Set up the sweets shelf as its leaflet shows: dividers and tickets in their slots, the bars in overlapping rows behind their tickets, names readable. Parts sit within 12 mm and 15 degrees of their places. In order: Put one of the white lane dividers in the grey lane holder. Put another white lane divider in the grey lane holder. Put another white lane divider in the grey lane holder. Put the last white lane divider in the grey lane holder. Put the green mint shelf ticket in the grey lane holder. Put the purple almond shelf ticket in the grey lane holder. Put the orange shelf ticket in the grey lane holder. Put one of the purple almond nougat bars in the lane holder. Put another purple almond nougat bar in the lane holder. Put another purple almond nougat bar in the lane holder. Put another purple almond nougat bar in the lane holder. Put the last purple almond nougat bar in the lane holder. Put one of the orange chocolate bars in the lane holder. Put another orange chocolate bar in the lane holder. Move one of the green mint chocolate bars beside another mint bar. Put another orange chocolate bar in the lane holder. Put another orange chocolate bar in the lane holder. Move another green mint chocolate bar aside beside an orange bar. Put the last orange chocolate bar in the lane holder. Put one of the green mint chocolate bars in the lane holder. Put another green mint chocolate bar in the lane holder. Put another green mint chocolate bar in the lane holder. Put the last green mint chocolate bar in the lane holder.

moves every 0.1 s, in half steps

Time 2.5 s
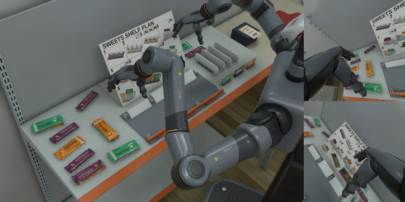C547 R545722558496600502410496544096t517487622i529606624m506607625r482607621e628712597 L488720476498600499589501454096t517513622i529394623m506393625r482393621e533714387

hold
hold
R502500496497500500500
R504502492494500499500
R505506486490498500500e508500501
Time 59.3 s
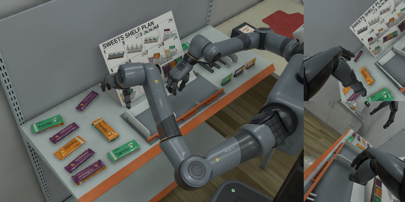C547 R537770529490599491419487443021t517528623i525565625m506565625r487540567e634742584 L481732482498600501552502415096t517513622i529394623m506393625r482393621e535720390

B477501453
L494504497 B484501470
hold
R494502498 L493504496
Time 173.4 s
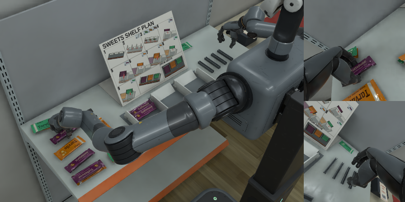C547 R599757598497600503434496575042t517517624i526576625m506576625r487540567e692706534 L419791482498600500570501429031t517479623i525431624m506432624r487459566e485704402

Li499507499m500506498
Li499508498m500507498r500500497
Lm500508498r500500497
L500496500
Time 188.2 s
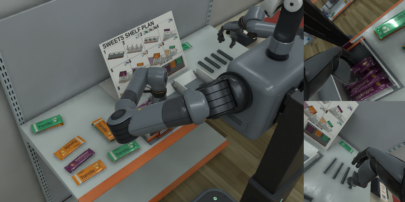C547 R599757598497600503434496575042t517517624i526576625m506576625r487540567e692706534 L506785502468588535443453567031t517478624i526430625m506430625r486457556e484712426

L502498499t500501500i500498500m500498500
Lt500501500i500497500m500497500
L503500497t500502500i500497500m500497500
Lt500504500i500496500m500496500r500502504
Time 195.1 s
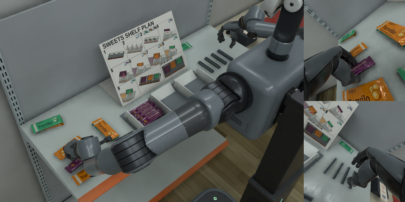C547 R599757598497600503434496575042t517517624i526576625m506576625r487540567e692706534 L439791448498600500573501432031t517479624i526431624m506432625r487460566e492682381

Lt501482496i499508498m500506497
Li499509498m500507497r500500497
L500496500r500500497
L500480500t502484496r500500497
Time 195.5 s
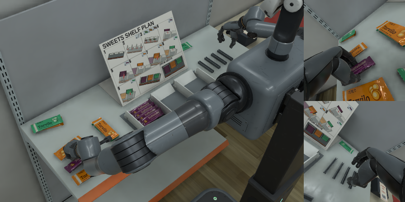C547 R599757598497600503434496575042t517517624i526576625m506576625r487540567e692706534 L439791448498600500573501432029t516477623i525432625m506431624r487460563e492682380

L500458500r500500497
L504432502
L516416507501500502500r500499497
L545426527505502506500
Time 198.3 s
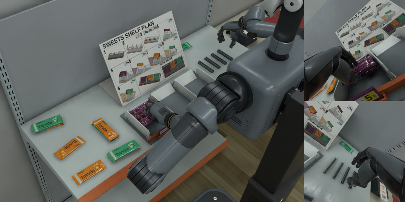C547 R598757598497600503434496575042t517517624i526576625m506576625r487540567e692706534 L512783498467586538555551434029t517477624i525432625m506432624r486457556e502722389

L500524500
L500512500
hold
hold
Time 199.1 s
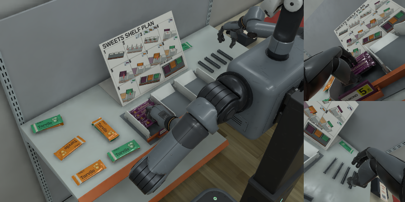C547 R599757598497600503434496575042t517517624i526576625m506576625r487540567e692706534 L513786498467586538556551434032t517479624i526431625m506431624r486457556e503723390

L503500497t500501500i500498500m500498500
L502500496t500502500i500497500m500497500
L502498496t500505500i501494500m500494500r500501502e494494502
L503498497r500501505
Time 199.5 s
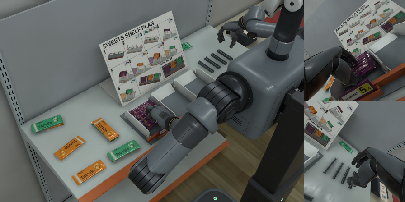C547 R599757598497600503434496575042t517517624i526576625m506576625r487540567e692706534 L513786498467586538555551434040t517482624i526426625m506426625r486458557e503723390

Lt500502500m500497500r500501506
Lt500499500r500501505
Lr500501505
Lr500501504
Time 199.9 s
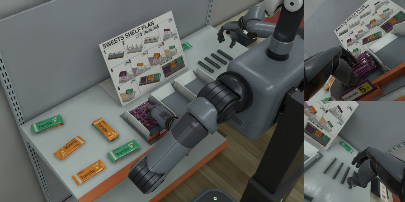C547 R599757598497600503434496575042t517517624i526576625m506576625r487540567e692706534 L513786497467586538556551434042t517483624i526424625m506424625r487459563e502723390

L500496497r500501503
L505482493
L510466487r500500501
L510454487
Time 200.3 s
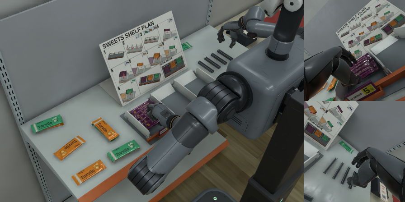C547 R598757598497600503434496575042t517517624i526576625m506576625r487540567e692706534 L515781496467586538556550434042t517482624i526424625m506424625r487460566e502721388

L507448489
L503454495
L502464499
L500480500
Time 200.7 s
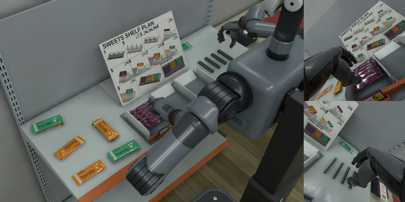C547 R599757598497600503434496575042t517517624i526576625m506576625r487540567e692706534 L515772495467586538556550434042t517482624i526424625m506424625r487460567e501717385

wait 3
Lt500501500i500499500m500501500
Lt500507501i501492502m500509497
Lt500518501i502483502m500522481
Lt500524499i502476499m500529462
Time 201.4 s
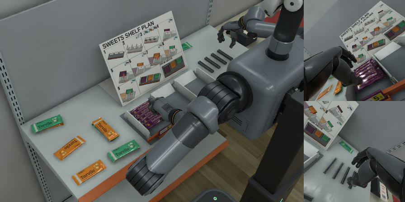C547 R599757598497600503434496575042t517517624i526576625m506576625r487540567e692706534 L515772495467586538556551434048t517490625i527414627m506436618r487460567e501717385

Lt500523497i502481497m500521457
Li501489497m500509475
Lm500501489
Lm500500496
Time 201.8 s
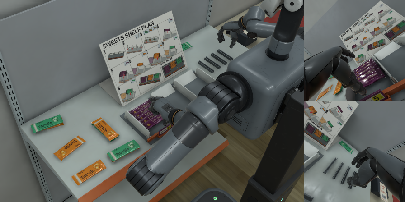C547 R599757598497600503434496575042t517517624i526576625m506576625r487540567e692706534 L515772495467586538556551434070t517512622i529396624m506456578r487460567e501717385

Li500499500
hold
hold
hold
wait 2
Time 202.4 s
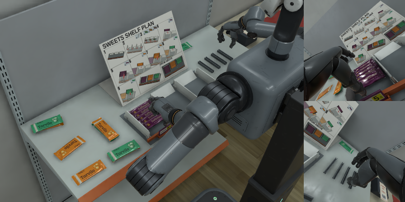C547 R599757598497600503434496575042t517517624i526576625m506576625r487540567e692706534 L515772495467586538556551434071t517513622i529394624m506456575r487460567e501717385

L477500498491514502500t500489502i499505502
L453502497483528504500t500484501i499510501e455422495
L431502494474542503500t500484497i499511501
L414504492468554505500t500489492i499511498
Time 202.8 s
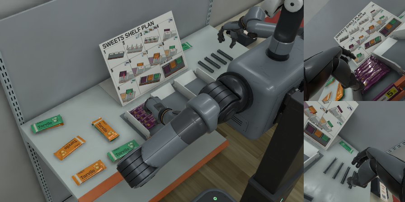C547 R599757598497600503434496575042t517517624i526576625m506576625r487540567e692706534 L509772494470589535544545423054t517500624i528403625m506456575r487460567e494702384

L404504490467560504500t500493492i499511492
L403504489467562501500t500496493i499511488
L402504487470564498500t500497495i500504493
L399506487472566497500t500499499i500500499
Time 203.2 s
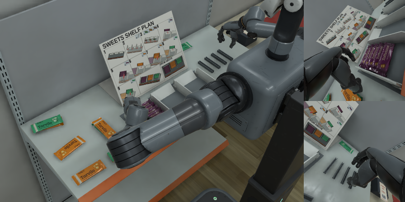C547 R599757598497600503434496575042t517517624i526576625m506576625r487540567e692706534 L489774490481595523503524403036t517490614i527418616m506456575r487460567e489683385

L395506485472566494500t500495499i500503501m500500498r500500499
L396506489474564493500t500499499i500502498m500500499r500501500
L406508492478560492500t500498499i500502499r500500499
L424514495482554491500t500496499i500504499m500500498r500500498
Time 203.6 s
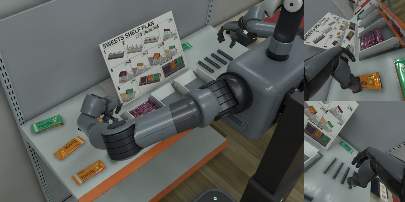C547 R598757598497600503434496575042t517517624i526576625m506576625r487540567e692706534 L464775486494599509453505412033t517487612i527420614m506456574r487460566e484688395

L452522498485542491500t500501500i500499499m500500501r500500501
L477526500489528493500r500500501
L493518501495514497500t500503500
hold
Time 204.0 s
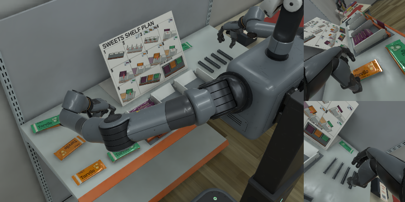C547 R598757598497600503434496575042t517517624i526576625m506576625r487540567e692706534 L457779486501600503434503425033t517488612i527419614m506456575r487460566e481695406

L502502499
hold
hold
hold
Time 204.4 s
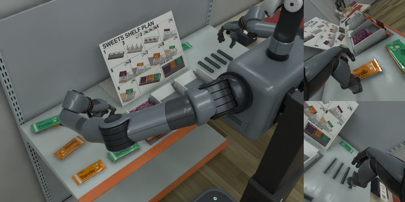C547 R599757598497600503434496575042t517517624i526576625m506576625r487540567e692706534 L457779485500600503434502425034t517488612i527419613m506456575r487460566e481695406

L500520500498502501500
L503538500
L503546500
L500544500
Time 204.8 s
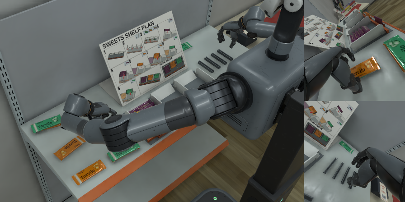C547 R599757598497600503434496575042t517517624i526576625m506576625r487540567e692706534 L457785485500600502433501425034t517488612i527419613m506456575r487460566e481699409

L498536501
L498526501
L498512501
L500504500
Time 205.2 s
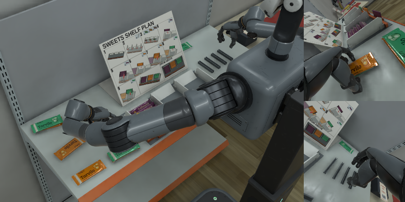C547 R598757598497600503434496575042t517517624i526576625m506576625r487540567e692706534 L457792486500600502434502425034t517488612i527419613m506456575r487460566e482703411

hold
hold
hold
Le495488504
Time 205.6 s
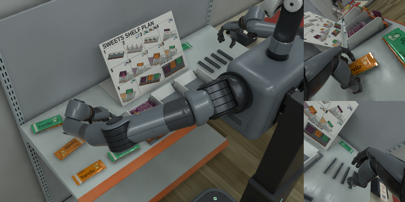C547 R599757598497600503434496575042t517517624i526576625m506576625r487540567e692706534 L457792486500600502434501425034t517488612i527419613m506456575r487460566e482703411

Le490476510
L498498501e489470512
Le489470514
Le488470517
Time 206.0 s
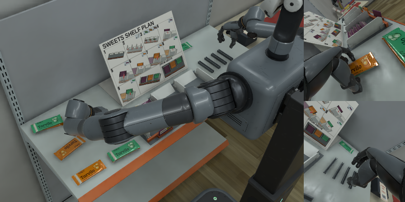C547 R598757598497600503434496575042t517517624i526576625m506576625r487540567e692706534 L457792486500600502433501425034t517488612i527419613m506456575r487460566e480697413

Le491470515
Le493474513
Le491472520
Le494470518
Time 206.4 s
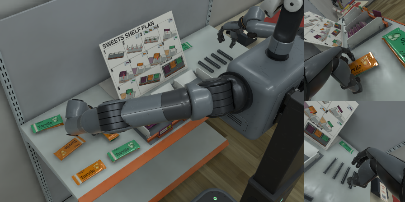C547 R598757598497600503434496575042t517517624i526576625m506576625r487540567e692706534 L457792486500600502434501425034t517488612i527419613m506456575r487460566e478691417

Lt500497496i500504496e495474517
L502502499t500491496i499509496
L502504499t500495499i500501500
Lt500498500i500501500m500500499r500500499
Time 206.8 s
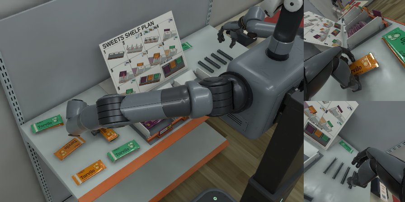C547 R599757598497600503434496575042t517517624i526576625m506576625r487540567e692706534 L457792486500600502434501425026t517482609i527424611m506456575r487460566e477688419

Lt500499500i500501499m500500497r500500497
Li500503498
Lt501498499m500500497r500500497
Lt501494498i500507498m500500497r500500497
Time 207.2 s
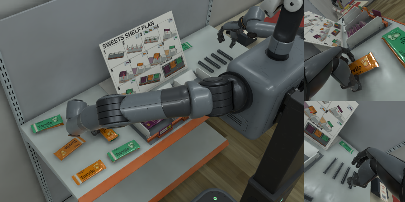C547 R598757598497600503434496575042t517517624i526576625m506576625r487540567e692706534 L457792486500600502434501425026t517482609i527424610m506456572r487460563e477688419

Lt501493497m500500497r500500497
Lt500493498i499507498m500500497r500500497
L502494499t500492498i499508497m500500497
L502476499m500500497r500499498
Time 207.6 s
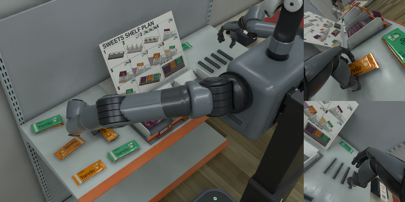C547 R598757598497600503434496575042t517517624i526576625m506576625r487540567e692706534 L457791485500600502434501425024t516481608i526426609m506456568r487460560e477688419

L502454499t502492498m500500497r500499498
L504430502500498500500
L516418510501490502500m500499498r500499498
L544428532507472505500
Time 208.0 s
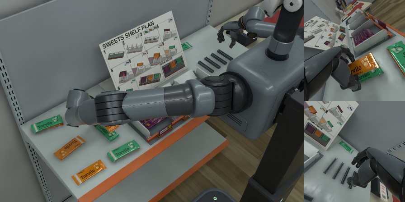C547 R598757598497600503434496575042t517517624i526576625m506576625r487540567e692706534 L459776487498600503438501421024t516481608i526426609m506455565r487458557e477678413

L570446554513452507500
L588462570519440508500
L596474580522434508500
L598484583525430508500
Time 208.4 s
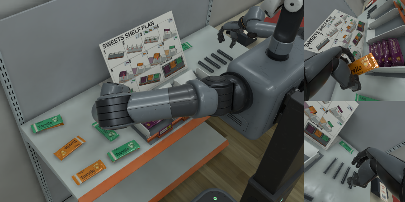C547 R599757598497600503434496575042t517517624i526576625m506576625r487540567e692706534 L477770501490599512473509404024t517481608i526426609m506455564r487458557e480672406

L599492584525430505500
L603500586528432503500
L606506589530434502500
L605512588530436499500e506626616
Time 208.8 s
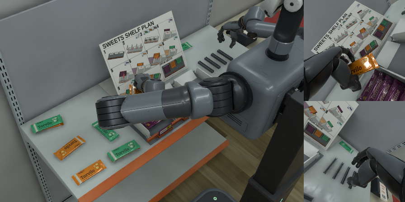C547 R598757598497600503434496575042t517517624i526576625m506576625r487540567e692706534 L501769524477594525528530409024t517481608i526426609m506455564r487458557e477687418

L599518584532438498500e528632627
L591522578532444498500e554632621
L577524563527450496500e566614601
L552522538520462496500
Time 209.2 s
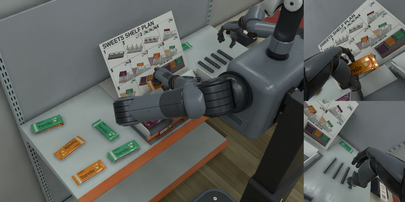C547 R599757598497600503434496575042t517517624i526576625m506576625r487540567e692706534 L519774540469589533561545435024t517481608i526426609m506455564r487458557e486713442

L528518519514474499500
L509510505507488499500
L503504500
hold
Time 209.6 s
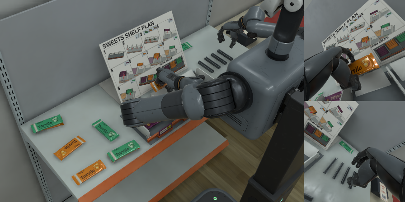C547 R598757598497600503434496575042t517517624i526576625m506576625r487540567e692706534 L521775541466588535566548442024t517481608i526426609m506455564r487458557e492720447

hold
hold
L501524502502500496500
L501546502502500490500
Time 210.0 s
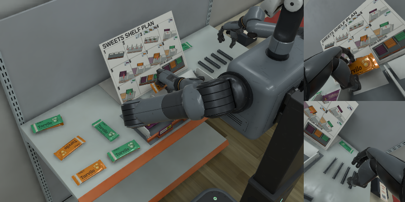C547 R599757598497600503434496575042t517517624i526576625m506576625r487540567e692706534 L521779542468588535567547443024t517481608i526426609m506455564r487458557e493720446

L500554503501500492500
L498550501e511514504
L503540500e511510507
L504526502e508508504
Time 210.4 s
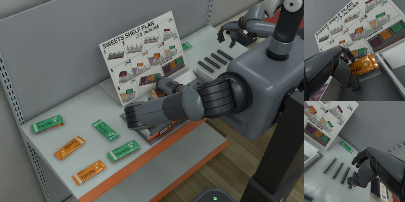C547 R598757598497600503434496575042t517517624i526576625m506576625r487540567e692706534 L521788542471589535568545443024t517481608i526426609m506455564r487458557e495724447

L503514500e504504502
hold
Lt501491497i499507499m500500499r500499500
hold
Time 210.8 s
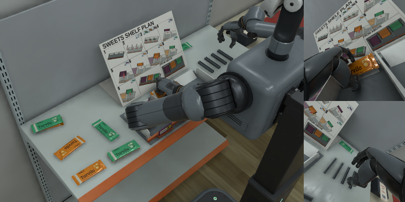C547 R599757598497600503434496575042t517517624i526576625m506576625r487540567e692706534 L522790542471589535568545443024t517481608i526426609m506455564r486458557e496725447

Lt501493498i499505499
Lt501498500i500502499
L502500499t500501500i500500499m500500501r500501500
L502500496t500502500i500499499
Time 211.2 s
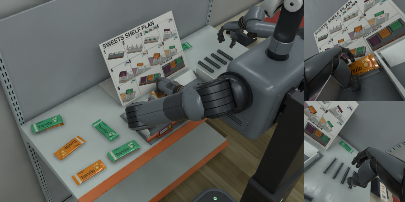C547 R599757598497600503434496575042t517517624i526576625m506576625r487540567e692706534 L522790542471589535568545443025t516482608i527425609m506455564r486458557e496725447

Lt500503500i500498500
L502500496t500504501i500496501m500500502r500501501
Lt500504502i500496502
L502500499r500500501
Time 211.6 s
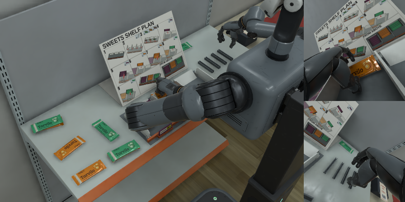C547 R599757598497600503434496575042t517517624i526576625m506576625r487540567e692706534 L522790542471589535568545443031t516486609i527421610m506455566r487459557e496725447

L502498499i500499501
Lr500500501
L502500499t501500500m500501502r500501502
Lm500501505r500501505
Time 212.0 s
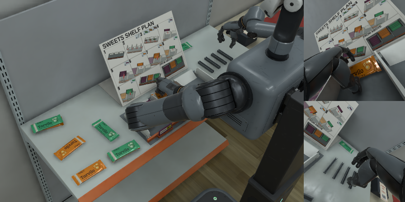C547 R599757598497600503434496575042t517517624i526576625m506576625r487540567e692706534 L522790541471589535568545443032t517487610i527421611m506456567r487459559e496725447

Lm500500506r500501506
L500496497t500502502i500498502m500500506r500500505
L504476492t500502502r500500504
L507456487i500499502
